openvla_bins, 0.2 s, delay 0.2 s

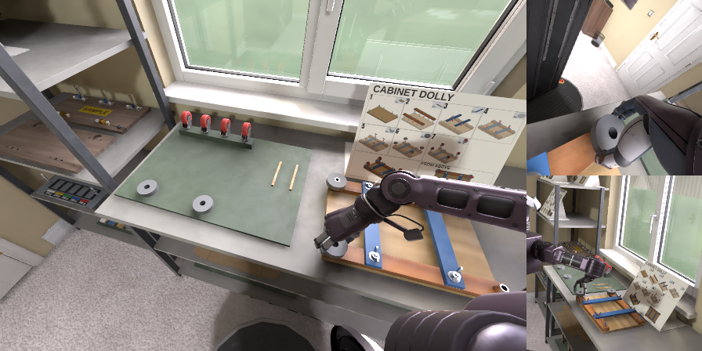R 173 166 511, 0 66 75, -96 20 -17, 52, tips 13 7 105, 20 71 105, 5 72 105, -9 36 47, -18 35 43. Base. Head -15 49. Camera 560, 0 -66 -75

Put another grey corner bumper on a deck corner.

128 130 131 128 128 128 119 128 128 128 128 128 128 128 128 128 128 128 128 128 128 128 128 128 128 128 128
